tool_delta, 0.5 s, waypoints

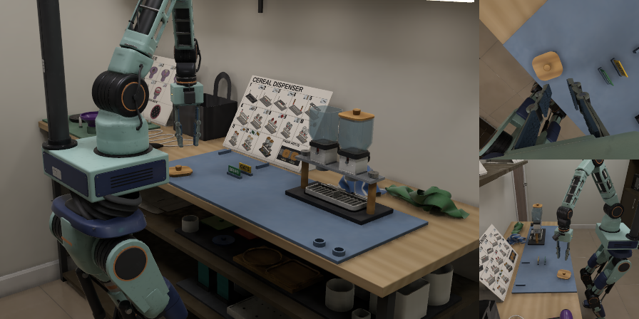R -162 534 1888, 1 100 0, 96 -1 29, 38. Base. Camera 669, 0 30 95, 100 -1 0

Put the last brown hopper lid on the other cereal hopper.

R537474558500501491500 B500500500
